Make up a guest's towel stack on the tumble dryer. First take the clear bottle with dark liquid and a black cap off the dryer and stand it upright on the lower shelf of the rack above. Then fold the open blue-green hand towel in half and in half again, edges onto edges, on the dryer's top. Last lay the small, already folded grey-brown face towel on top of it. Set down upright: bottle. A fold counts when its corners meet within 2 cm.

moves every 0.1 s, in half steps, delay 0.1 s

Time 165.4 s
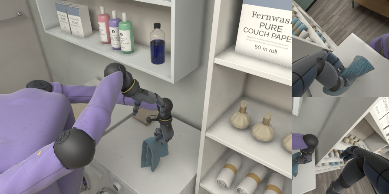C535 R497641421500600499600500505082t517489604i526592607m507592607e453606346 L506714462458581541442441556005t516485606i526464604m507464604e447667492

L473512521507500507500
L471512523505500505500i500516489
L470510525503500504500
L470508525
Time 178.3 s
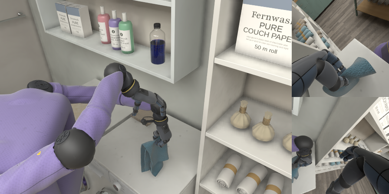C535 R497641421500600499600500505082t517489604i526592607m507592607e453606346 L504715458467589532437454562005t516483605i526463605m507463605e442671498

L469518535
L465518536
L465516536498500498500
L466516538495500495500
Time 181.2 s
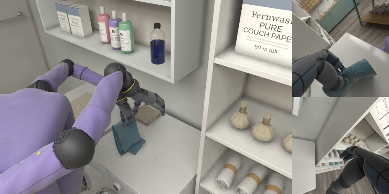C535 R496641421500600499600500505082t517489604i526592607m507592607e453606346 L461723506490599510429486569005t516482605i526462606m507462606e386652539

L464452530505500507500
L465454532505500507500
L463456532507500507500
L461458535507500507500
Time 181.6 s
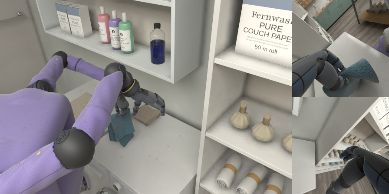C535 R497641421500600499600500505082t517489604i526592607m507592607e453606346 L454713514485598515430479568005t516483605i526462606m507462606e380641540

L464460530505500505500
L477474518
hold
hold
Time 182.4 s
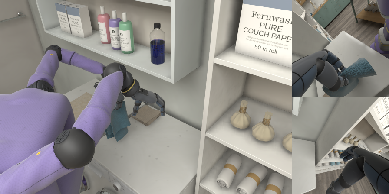C535 R497641421500600499600500505082t517489604i526592607m507592607e453606346 L448706519482597517431475568005t516483605i526462605m507462605e374631539

hold
hold
L505512491
L512528484
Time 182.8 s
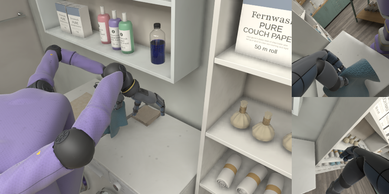C535 R497641421500600499600500505082t517489604i526592607m507592607e453606346 L448707519482597518431475568005t516483605i526462605m507462605e374631539

L517534479
L521534476
L524530470
L529526465
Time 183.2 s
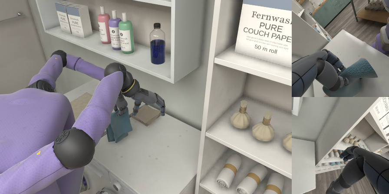C535 R497641421500600499600500505082t517489604i526592607m507592607e453606346 L453715515482597517431475568005t516483605i526462605m507462605e379639540

L533524462
L534524462
L536524460
L538526460500500498500
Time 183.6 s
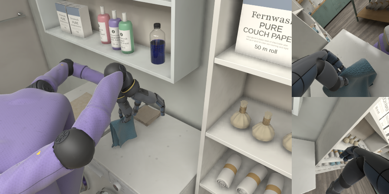C535 R497641421500600499600500505082t517489604i526592607m507592607e453606346 L461722507482597517431475568005t516483605i526462605m507462605e386652539

L540526457497500494500e540550484
L539528455495500495500e540544482
L541528455495500493500
L541530455495500493500
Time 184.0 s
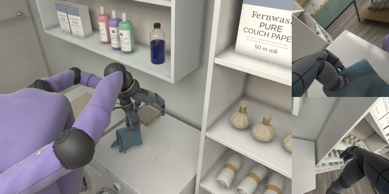C535 R497641421500600499600500505082t517489604i526592607m507592607e453606346 L470728498485598515430479568005t516483605i526462605m507462606e395663536

L540532457493500493500
L540534457493500491500
L540534457493500491500
L538534458493500491500
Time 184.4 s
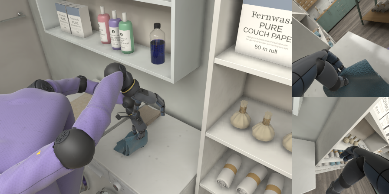C535 R497641421500600499600500505082t517489604i526592607m507592607e453606346 L480737488490599509429486569005t516482605i526462606m507462606e402673530

L538534458493500491500
L538536458493500491500
L540536459494500491500i500519486
L538536460495500493500
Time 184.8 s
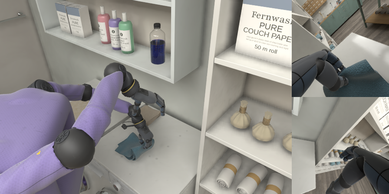C535 R497641421500600499600500505082t517489604i526592607m507592607e453606346 L489745479496600503429495570005t516482605i526461606m507461606e408682523

L534534462495500495500
L529534467495498495500
L522532472
L517530477500500498500
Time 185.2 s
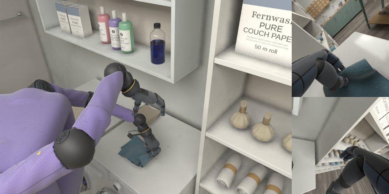C535 R497641421500600499600500505082t517489604i526592607m507592607e453606346 L497754471500600500428500570005t516482605i526461606m507461606e415689514

L510516486
hold
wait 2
Lt504467488i500519486
Lt503475493i500507493m500500498
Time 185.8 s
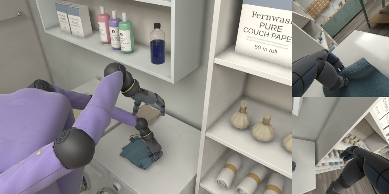C535 R497641421500600499600500505082t517489604i526592607m507592607e453606346 L499757469500600500429500570005t516482605i526461606m507461606e417691509

Lt502494499i500484500m500485501
Lt501510501i500471501m500470501
Lt501514500i500473500m500473500
Lt500516500i500476498m500481499
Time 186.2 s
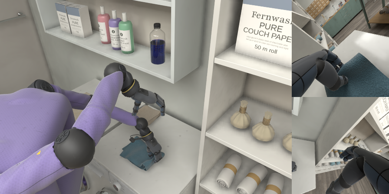C535 R497641421500600499600500505082t517489604i526592607m507592607e453606346 L499757469500600500429500570026t517483606i526442607m507442607e417691509

Lt500507500i500489499m500489499
Lt500502500i500496500m500496500
Lt500499500
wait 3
L498468498
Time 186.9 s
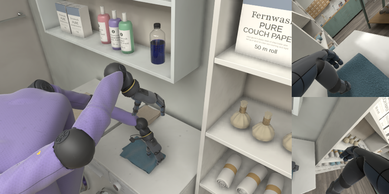C535 R497641421500600499600500505082t517489604i526592607m507592607e453606346 L499757469500600500429500570050t517493605i526427607m507427607e417691509

L496438499
L488428504500494500500
L479436507500486502500
L466456514500476502500
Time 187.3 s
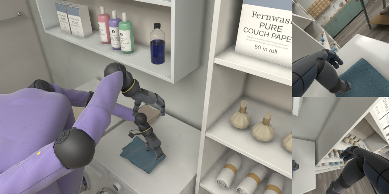C535 R497641421500600499600500505082t517489604i526592607m507592607e453606346 L498747470501600500427501568050t517493605i526427607m507427607e416687514

L456478517500468500500
L453492520500466500500
L451496520500466500500
L453496520500466500500
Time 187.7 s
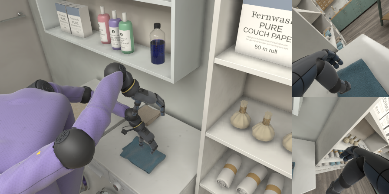C535 R497641421500600499600500505082t517489604i526592607m507592607e453606346 L489742474500600500414500551050t517493605i526427607m507427607e406684522

L453498520498466502500
L453498520498464502500
L453498520500464500500e460490516
L451498520500466500500
